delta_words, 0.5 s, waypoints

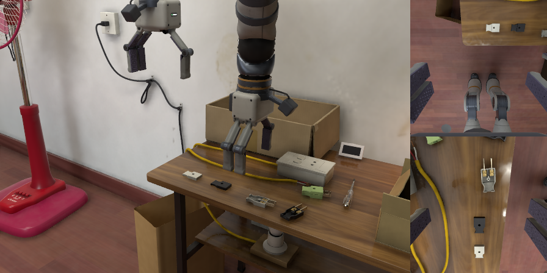R 93 327 700, 0 100 0, -58 0 -81, 120. L -94 167 778, 0 100 0, 82 0 -58, 120. Camera 910, 0 37 93, 100 0 0

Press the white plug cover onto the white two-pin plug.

R left 87 down 28 away 62 tipaway 0 close 57 L left 78 down 1 away 59 tipaway 0
